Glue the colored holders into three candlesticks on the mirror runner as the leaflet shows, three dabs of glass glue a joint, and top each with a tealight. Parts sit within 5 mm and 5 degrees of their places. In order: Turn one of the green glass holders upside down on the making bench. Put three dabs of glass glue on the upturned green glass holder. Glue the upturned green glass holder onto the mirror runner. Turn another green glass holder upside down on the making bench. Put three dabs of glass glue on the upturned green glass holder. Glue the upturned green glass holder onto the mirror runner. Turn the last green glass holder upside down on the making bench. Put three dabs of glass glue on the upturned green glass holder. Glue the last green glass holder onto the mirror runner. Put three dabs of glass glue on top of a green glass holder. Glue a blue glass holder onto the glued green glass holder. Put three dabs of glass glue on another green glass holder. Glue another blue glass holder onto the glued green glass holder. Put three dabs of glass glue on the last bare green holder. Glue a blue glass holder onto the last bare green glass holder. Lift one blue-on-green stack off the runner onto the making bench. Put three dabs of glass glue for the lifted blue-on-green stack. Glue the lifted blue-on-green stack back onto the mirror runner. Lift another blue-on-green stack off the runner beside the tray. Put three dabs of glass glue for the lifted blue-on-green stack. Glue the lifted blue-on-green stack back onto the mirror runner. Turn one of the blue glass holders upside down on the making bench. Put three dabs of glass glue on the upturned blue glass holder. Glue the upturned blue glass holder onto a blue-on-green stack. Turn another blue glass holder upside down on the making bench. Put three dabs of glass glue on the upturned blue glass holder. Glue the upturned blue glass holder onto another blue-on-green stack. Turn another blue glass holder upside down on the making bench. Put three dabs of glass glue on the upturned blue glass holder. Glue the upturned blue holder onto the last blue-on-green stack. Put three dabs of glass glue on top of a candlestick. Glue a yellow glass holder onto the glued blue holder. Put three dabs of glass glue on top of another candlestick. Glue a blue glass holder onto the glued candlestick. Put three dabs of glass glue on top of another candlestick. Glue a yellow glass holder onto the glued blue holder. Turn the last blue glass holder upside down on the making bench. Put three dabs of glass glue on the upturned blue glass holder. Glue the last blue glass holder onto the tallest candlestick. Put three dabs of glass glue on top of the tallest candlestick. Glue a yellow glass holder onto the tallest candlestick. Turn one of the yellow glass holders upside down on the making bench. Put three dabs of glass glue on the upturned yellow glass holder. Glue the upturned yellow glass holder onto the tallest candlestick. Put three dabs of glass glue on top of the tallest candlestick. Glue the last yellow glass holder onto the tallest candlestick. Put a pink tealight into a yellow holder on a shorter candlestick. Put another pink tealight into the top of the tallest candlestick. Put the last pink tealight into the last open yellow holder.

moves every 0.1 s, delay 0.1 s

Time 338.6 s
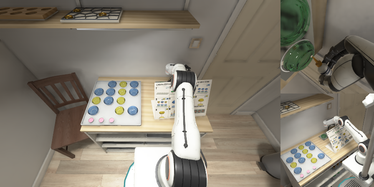C549 R622681458590539479510528595027t522541677i533589678m509590677r486561580l469559572e551591352 E500550

R495494489t500507498l501500500
R493496486
R493500486t500506499m500496499r500500501l501499501
R495503490
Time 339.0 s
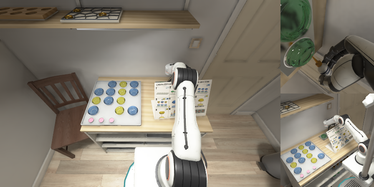C549 R620679454590539480509528596028t522541676i534589678m509590678r486561580l469560572e550585350 E500550

R498504496t500506499i499498500m500497499r500500501l501499502
R500504499r500500501
hold
Ri500497499r500499501
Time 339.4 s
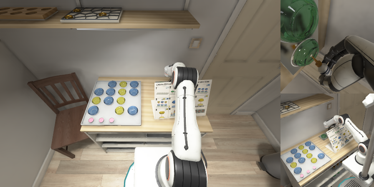C549 R619681452590539480509528595028t522540677i533590678m509590678r486560581l469558574e550584350 E500550

hold
R500499499
hold
hold
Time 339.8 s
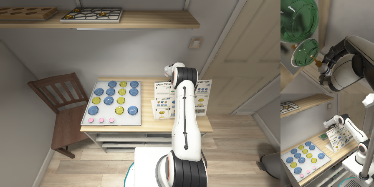C549 R619681452590539479510528595028t522540677i534589678m509590678r486560582l469558574e550584350 E500550

R499499499
R498499499t500506499r499500501l501499501
hold
R499499499
hold
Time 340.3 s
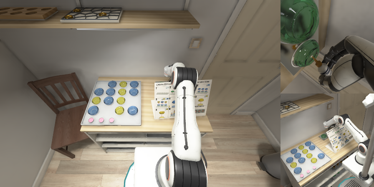C549 R619681452590539480510528595028t522540677i534589678m509590678r486559583l470557575e550584350 E500550

hold
Rt500509498i499496499m500496498
Rt500513497i499494499m500494498r500501498l500501499
Rr500501497l500501498
Rt500513497m500493498r500501497l500501498
Ri499494498l500501498
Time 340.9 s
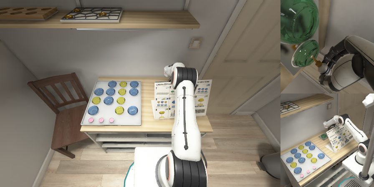C549 R619681452590539479510528595027t521541677i533589678m509590678r486560582l469558574e550584350 E500550

hold
hold
R500497499t501511498i500496499m499494498r500501499
R501495499t500510498m499495498
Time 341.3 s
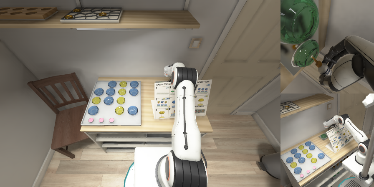C549 R619681452590539479510528595027t521541677i533588678m509590678r486560580l469559573e550584350 E500550

R503493499t500509498i500497499
R507493498t500508498m500496498
R512496498t500507498i499497499
R515499499r500500501l501500501
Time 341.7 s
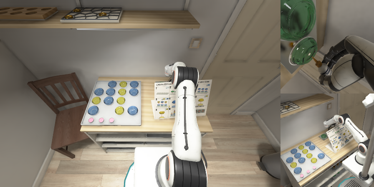C549 R620679452590538480510528595027t521541677i534589678m509590678r486561580l469559572e550583349 E500550

R514501500r500499501
R509502499t500507499i500498500m500497499r500499502l501499502
R504503499
R501502500501499499500t500506499
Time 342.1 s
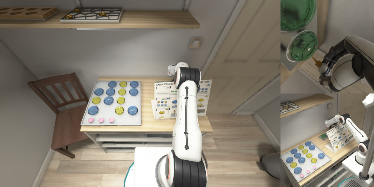C549 R626680452590539479510529595028t521540677i534589678m509590677r486560581l469559573e553584349 E500550

R500501500r500500501
hold
R499500499
hold
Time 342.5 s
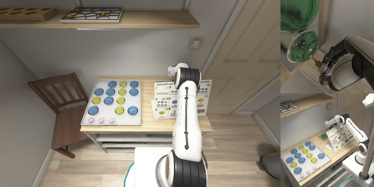C549 R626681452590538480509528596028t521541677i534589679m509590678r486560583l469558574e553585349 E500550

R500499499
hold
Rt501507498i499496499m499496499l501499501
Rt501512497i499494498m499494498l501500501
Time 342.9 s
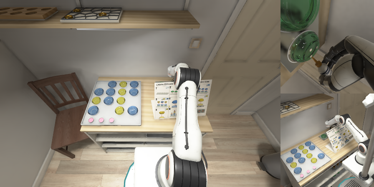C549 R626681452590538480509528596028t521541677i534589679m509590678r486560583l469558575e553585349 E500550

Rt501514497m500493498r499500498l500501499
Ri499493498m500493497r499501497l500501498
Rl500501498
Rr500501498
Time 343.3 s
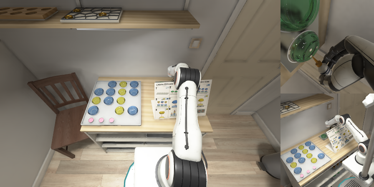C549 R626681452590538480509528596027t521541677i534589678m509590678r485560581l469559573e553585349 E500550

hold
hold
R500496499t501512497i499495498m500494498l500500499
R500492498t501510498i499496499m500495499
R500485498t500509498
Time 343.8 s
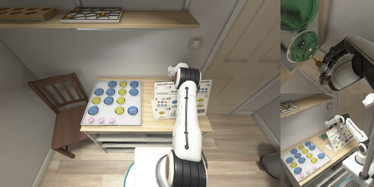C549 R626680452590538480509528596027t522541677i534589678m509590677r486561580l469559572e553585349 E500550

R499480499t500508498i500496499m500496498l501500500
R492479501498499500500t500507498l501500501
R483482503496497499500i500496499r500500501
R470489506494494498500i499497499m499496499l501499502
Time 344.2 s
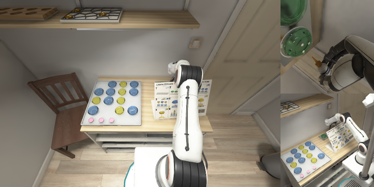C549 R624673453591537481508530595027t521540677i534589678m509590677r486561580l469559572e552580348 E500550

R460495508492492497500r500499501
R450500508490490496500r500499501
R447502507489489496500t500507499r500499501l501500501
R446503505489489496500r500500501
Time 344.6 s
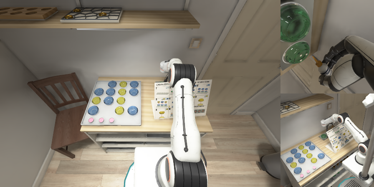C549 R605671457595531489497542591027t522541677i533589678m509590678r486560582l469558574e545578347 E500550

R448502503489489495500
R447502500488489495500
R447501498488489495500
R450500495488489494500
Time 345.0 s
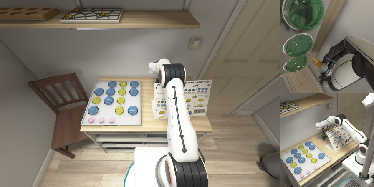C549 R582672459597523501485558581028t521540677i533589678m509590678r486560582l469558574e534578347 E500550

R452501492488489494500
R454501490489490493500
R455500489488490493500m500497499r500499501l500499501
R457499487488490493500
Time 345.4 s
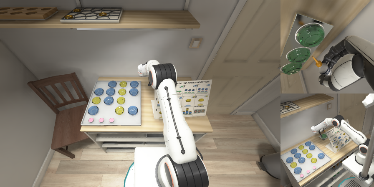C549 R561672457598514515480573566028t521540677i533589678m509590678r486560583l469558575e524577346 E500550

R460498485489490492500
R463497482489491492500
R465497480488491491500
R469496479488491491500
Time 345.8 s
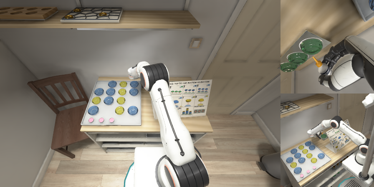C549 R543671451595505529480585548028t521541677i533589678m509590678r486559583l469557575e515575342 E500550

R473496478489492491500
R475495476489492491500
R476495474488492490500
R478494474489493490500
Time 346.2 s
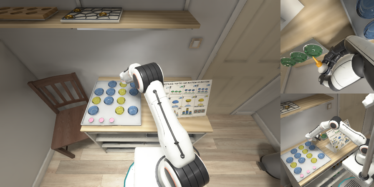C549 R530669442590498543488595530028t521541677i533589678m509590678r486559583l469557575e508571337 E500550

R480494473489493490500
R481494473489493489500t499506499
R484494474489493489500
R485495474489493489500
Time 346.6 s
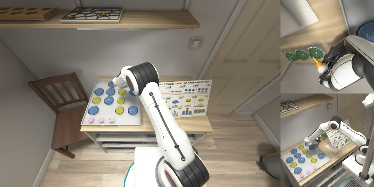C549 R520667431583493555501599512028t521540677i533589678m509590678r486559583l469557575e503567332 E500550

R485494474490493489500
R486495473489493489500
R488495473489493489500
R489496473490493489500
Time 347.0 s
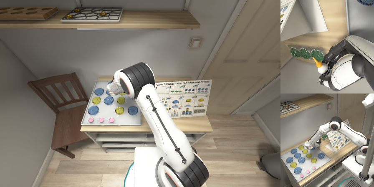C549 R512665421574490567517599496028t520540677i533589678m509590678r486559583l469557575e498564326 E500550

R489496473490493489500
R491495474489493488500
R492495473489493488500
R492497473490494489500
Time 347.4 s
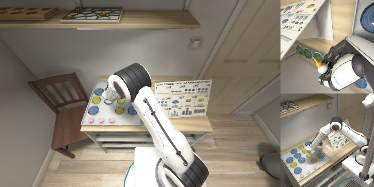C549 R507664410563491577535592483028t520540677i533589678m509590678r486559583l469557575e495561321 E500550

R491497473490494489500t501507498
R491498473489493489500
R492499474489493489500
R492500475490493489500
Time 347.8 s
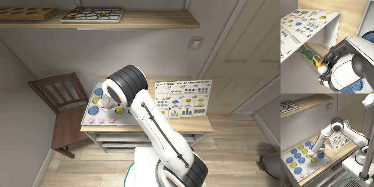C549 R502664398552495585552581473027t521541677i533589678m509590678r486559583l469557575e491558315 E500550

R491501476490493489500
R491502476489493489500
R492503477489493489500
R492504477489493489500
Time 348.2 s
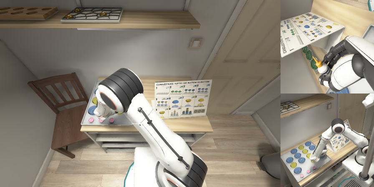C549 R497665388541502591568566468027t521541677i533589678m509590678r486559583l469557575e488557309 E500550

R493505476489493489500
R493506476489493490500
R493507476489492490500
R493507476489492489500
